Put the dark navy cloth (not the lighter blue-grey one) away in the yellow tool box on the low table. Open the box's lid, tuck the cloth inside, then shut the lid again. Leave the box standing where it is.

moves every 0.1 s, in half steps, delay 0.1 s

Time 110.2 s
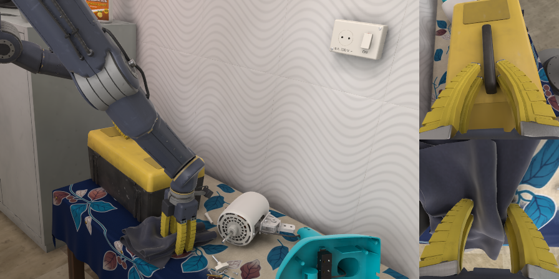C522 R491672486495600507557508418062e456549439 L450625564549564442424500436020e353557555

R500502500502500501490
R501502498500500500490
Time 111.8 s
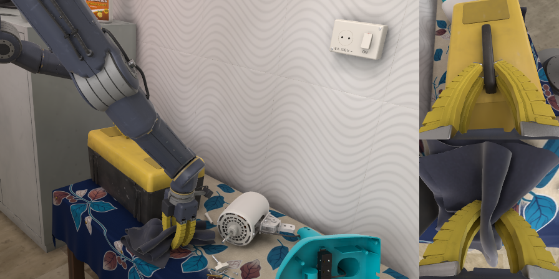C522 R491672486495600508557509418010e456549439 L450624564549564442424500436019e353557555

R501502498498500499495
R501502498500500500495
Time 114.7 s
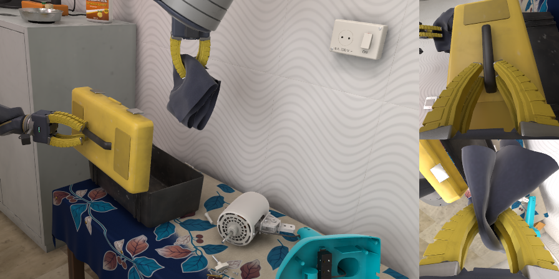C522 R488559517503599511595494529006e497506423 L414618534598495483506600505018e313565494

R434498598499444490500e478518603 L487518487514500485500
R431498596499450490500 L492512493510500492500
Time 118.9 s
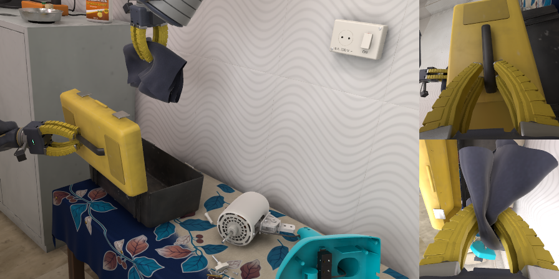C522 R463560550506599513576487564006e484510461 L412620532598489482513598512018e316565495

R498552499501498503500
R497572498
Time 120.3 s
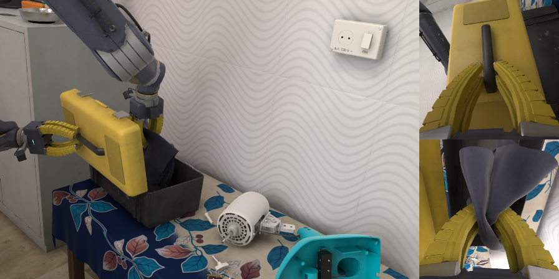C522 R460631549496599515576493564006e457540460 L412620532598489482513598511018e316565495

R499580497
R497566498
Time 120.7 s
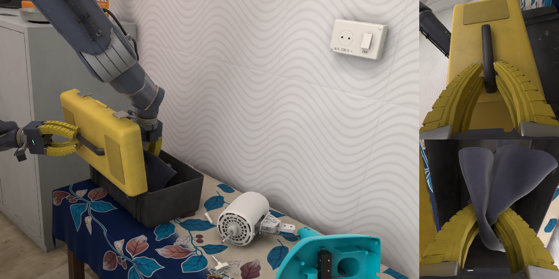C522 R459647548495599516576494564006e448542468 L412620532598489482513598511018e316565495

R500538500
R498526499501500498540
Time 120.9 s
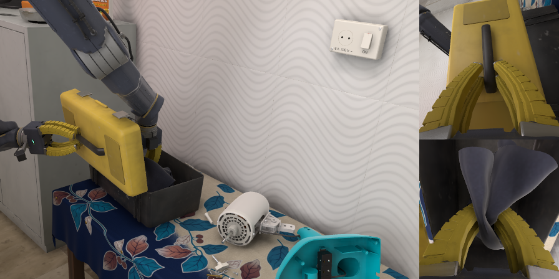C522 R459651548495599516576493564006e443541472 L412620532598489482513598511018e316565495

R498514499500500500540
R500504500500500500540
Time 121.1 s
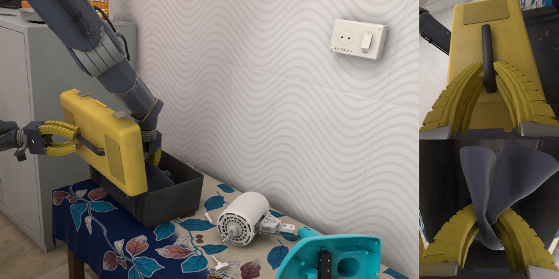C522 R459653548495599516576493564006e441541474 L412620532598489482513598511018e316565495

R502498501501500498540
R500500500500500500540
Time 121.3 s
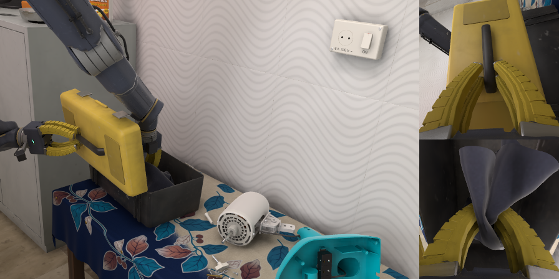C522 R459653548495599517576493564019e442541474 L412620532598489482513598511018e316565495

R500500500500500500540
hold
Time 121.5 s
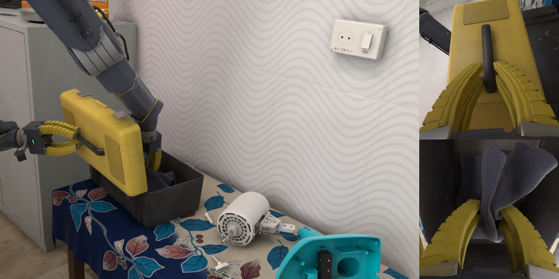C522 R459653548495599516576493564045e442541474 L412620532598489482513598511018e316565495

hold
hold
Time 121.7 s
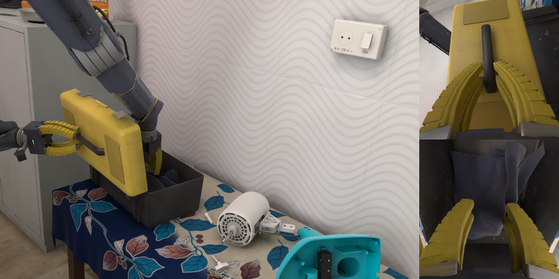C522 R459653548495599517576493564060e442541474 L412620532598489482513598511018e316565495

hold
hold
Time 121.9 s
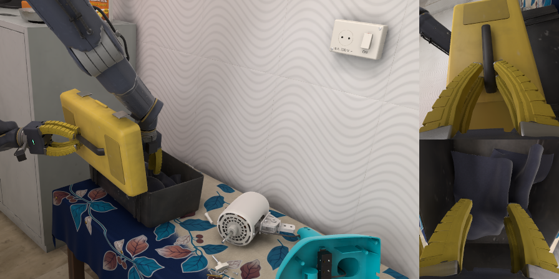C522 R459653548495599517576493564060e442541474 L412620532598489482513598511018e316565495

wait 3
R503488499
R507474497
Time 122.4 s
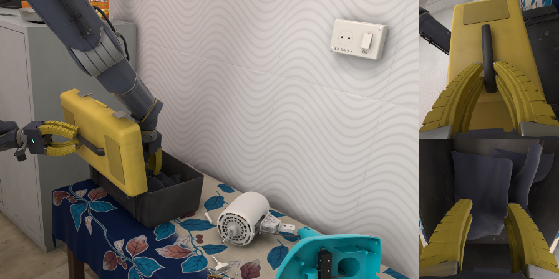C522 R459653548495599517576493564060e443541472 L412620532598489482513598511018e316565495

R516452493
R523430488
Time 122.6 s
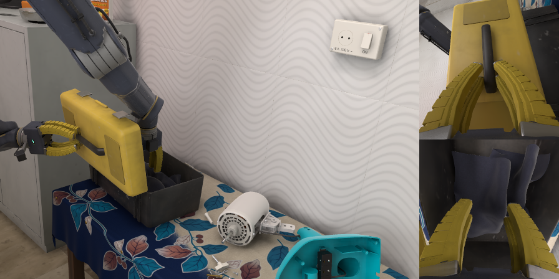C522 R460649547496599516576493564060e448542467 L412620532598489482513598511018e316565495

R544416473
R561416457e584480422
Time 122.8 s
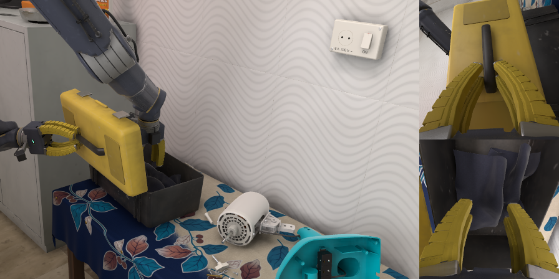C522 R463641546496599517576492564060e456542458 L412620532598489482513598511018e316565495

R576426438
R585442427
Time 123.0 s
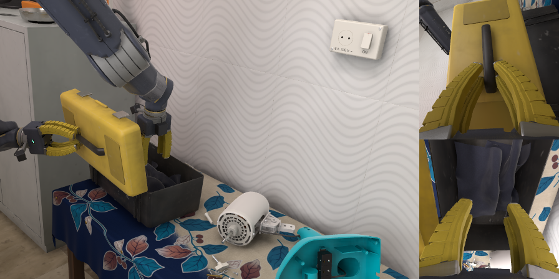C522 R471631540497598517576492564060e465539449 L412620532598489482513598511018e316565495

R591458422 L502498504496500502500
R592464420 L506494506494500506500
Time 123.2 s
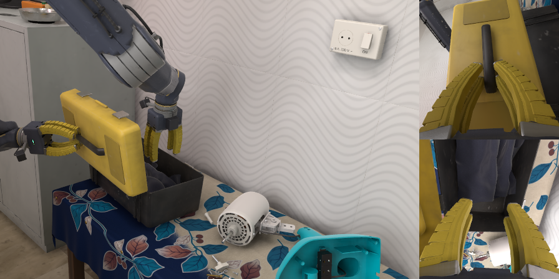C522 R483625530496598517576492564060e471536440 L412620532598490482512599511018e315565495

R592468415 L513488510488500512500
R591468417 L517484515485500517500
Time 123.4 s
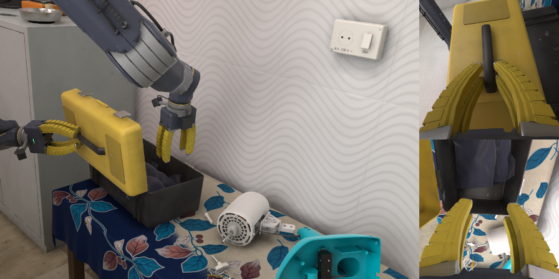C522 R490622523496599517576492564060e477533432 L413619533598492483510599508018e314565494

R590470419 L523480521479500523500
R586472423 L529476526475500530500e475498506
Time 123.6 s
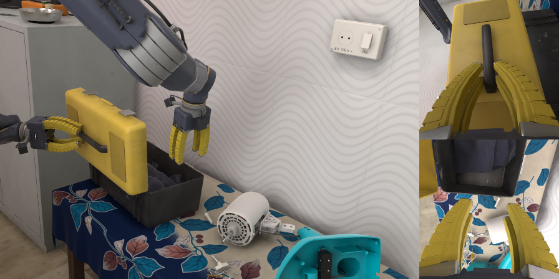C522 R502618511496598517576492564060e481530424 L416616535599501483499600499019e311564494

R573476436 L534478529472500532500e477500523
R556480449 L537480531471500534500e480502542
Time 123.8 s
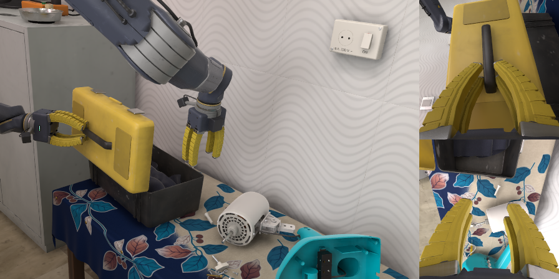C522 R509616506496598517576492564060e483527419 L418614537598509482489599492019e308564496

R536488468 L537484531472500532500
R521494480 L539488533472500532500
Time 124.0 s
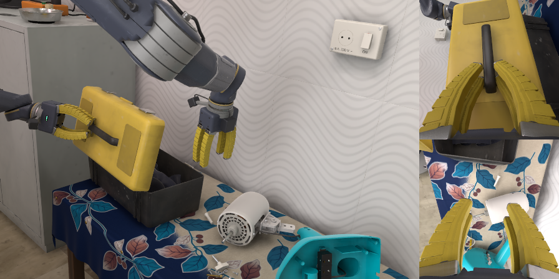C522 R514614501495598517576493564060e485526416 L422612541596520481476595480019e306565502

R510498492 L539494533472500532500
L539496533472500532500e521506578
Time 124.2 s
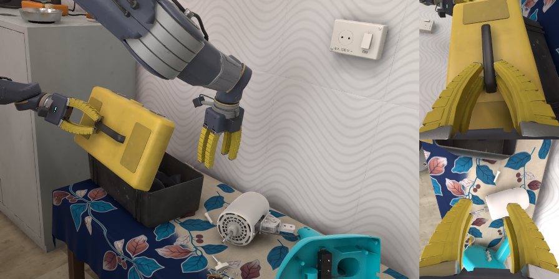C522 R516613499495598517576493564060e485525415 L428611545592533478461586468019e306565511

L538502530471502534500e534504576
L540506531471502534500
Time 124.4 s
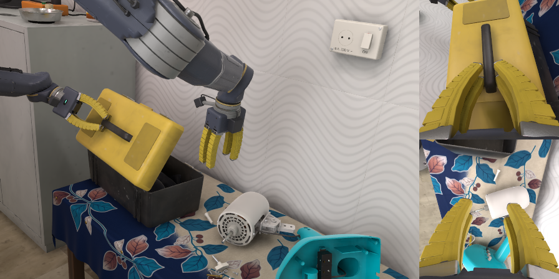C522 R516613499495599517576493564060e485525416 L431611548588540474453579461018e310566520

L540508531471500534500
L538512530472500532500
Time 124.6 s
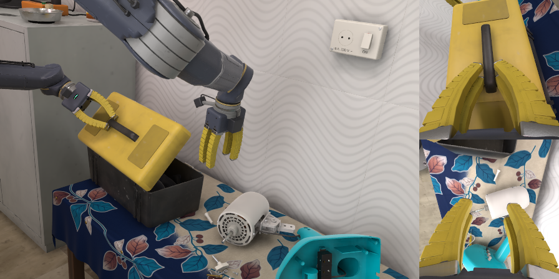C522 R516613499495599516576493564060e485525416 L436612553581550468441564451018e315566529

L536516529472500532500
L536520529471500534500
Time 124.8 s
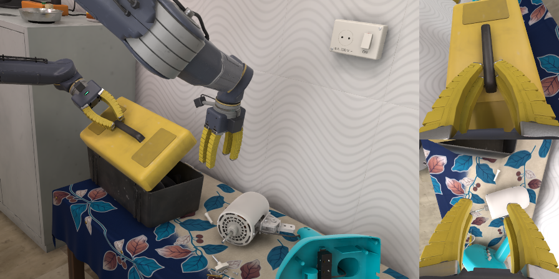C522 R516613499495599516576493564060e485525416 L439613555576554463435554446018e322565538

L533524527471500534500
L531528526473500533500e583480556
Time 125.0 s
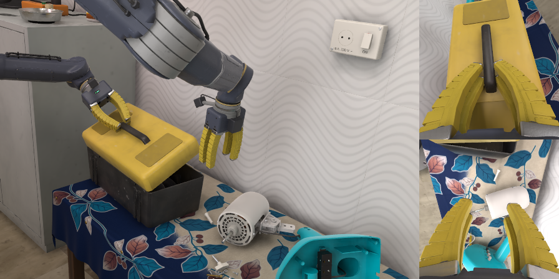C522 R516613499495599516576493564060e485525416 L444617559566560455428534439018e330563546

L528528524476500532500
L524526519478500529500
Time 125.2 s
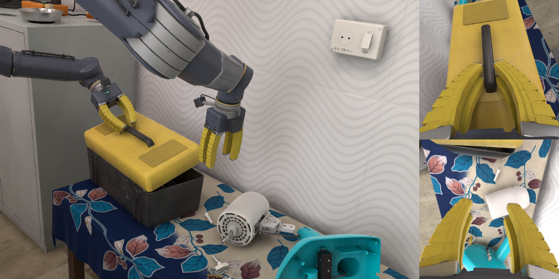C522 R516613499495599516576493564060e485525416 L446620561560562450425521437018e340560552

L519520516483500520500
L513514510489500514500
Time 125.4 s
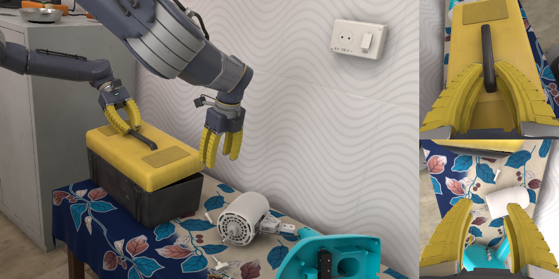C522 R516613499495599516576493564060e485525416 L448623563553564444424508436018e347558556

L509508508495500509500
L507504504497500505523
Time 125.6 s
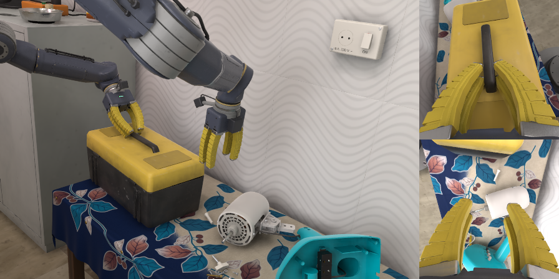C522 R516613499495599516576493564060e485525416 L450624564550564442423501436018e351556557

hold
hold
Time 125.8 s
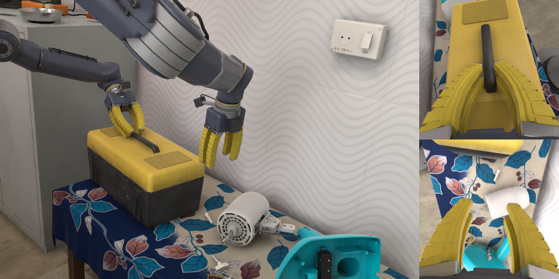C522 R516613499495599517576493564060e485525416 L450624564549564441423500436019e352556558

hold
hold
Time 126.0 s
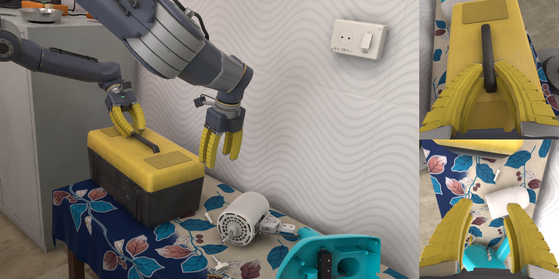C522 R516613499495599517576493564060e485525416 L450624564549564441423500436028e352556558

hold
L498500499500500500517
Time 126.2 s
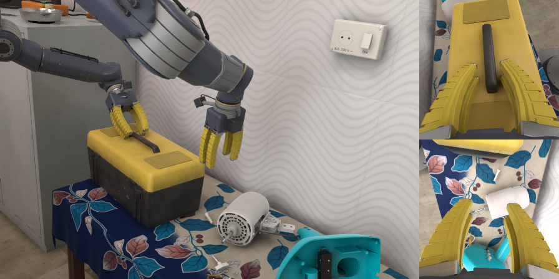C522 R516613499495599517576493564060e485525416 L450625564549564441423500436042e352556558

L504488493
L511470486
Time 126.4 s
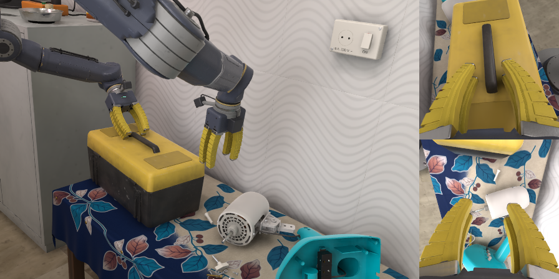C522 R516613499495599517576493564060e485525416 L450624564549564441423500436058e352556557

L522448476
L528432468
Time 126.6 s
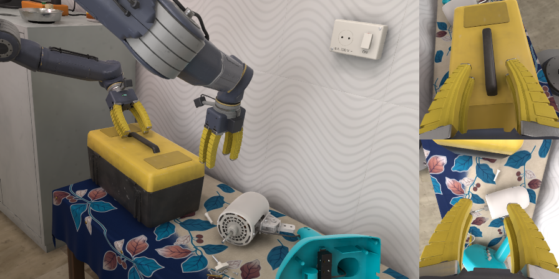C522 R516613499495599517576493564060e485525416 L453618561549565441423500436060e350556557

L530428465
L529434464
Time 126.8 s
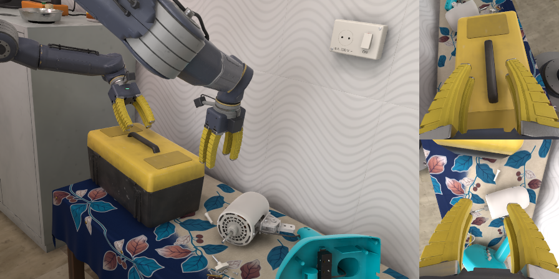C522 R516613499495599517576493564060e485525416 L455612558549565442423500436060e349557557

L524448472
L516466481
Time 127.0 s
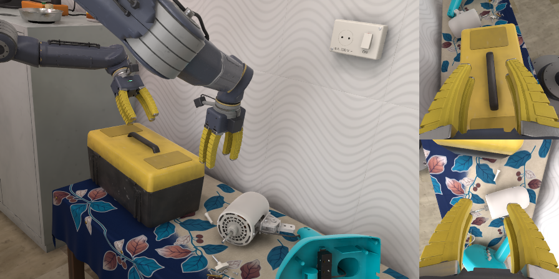C522 R516613499495599517576493564060e485525416 L458605554549565442423500436060e350557557

L507484492
L504496498
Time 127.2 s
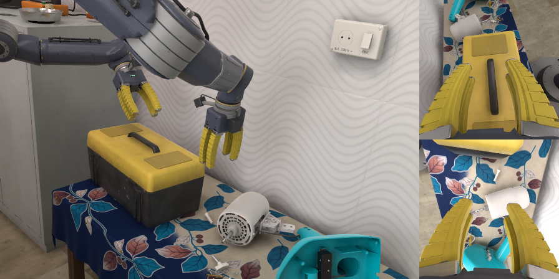C522 R516613499495599517576493564060e485525416 L460602553549565442423500436060e350556557

hold
hold
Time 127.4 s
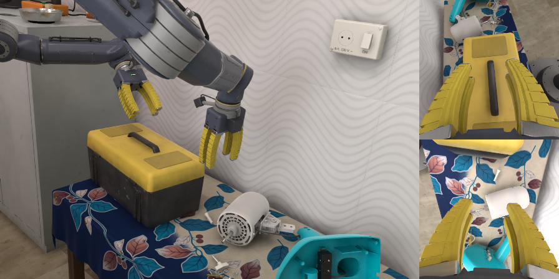C522 R516613499495599517576493564060e485525416 L460602553549564441423500436060e350556557

hold
hold
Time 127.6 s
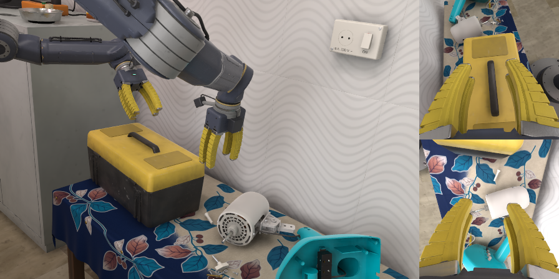C522 R516613499495599517576493564060e485525416 L460602553549564441423500436060e350556557

hold
hold
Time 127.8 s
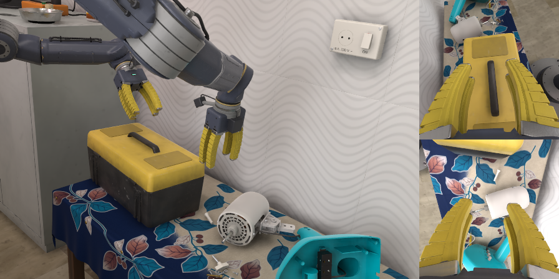C522 R516613499495599517576493564060e485525416 L460602553549564441423500436060e350556557

hold
hold
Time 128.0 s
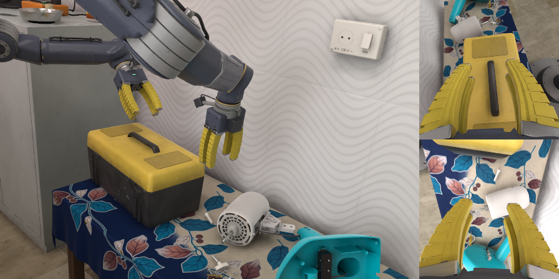C522 R516613499495599517576493564060e485525416 L460602553549564441423500436060e350556557

hold
hold
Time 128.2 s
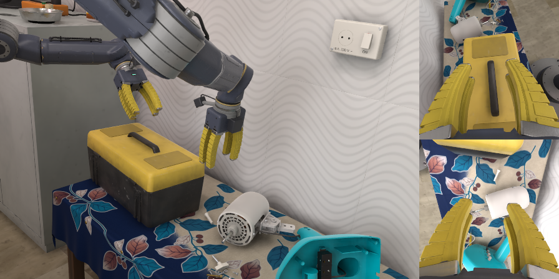C522 R516613499495599517576493564060e485525416 L460602553549564441423500436060e350556557

done
